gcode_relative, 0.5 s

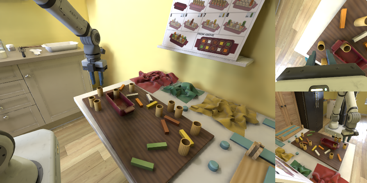R 404 318 102, 0 0 -100, 76 -65 0, 35. Camera 285 -316 404, 43 75 -51, 87 -49 1

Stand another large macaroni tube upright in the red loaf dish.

G91 G1 X3.2 Y1.9 Z-32.4 A0.0 B0.0 C0.5 S43.7
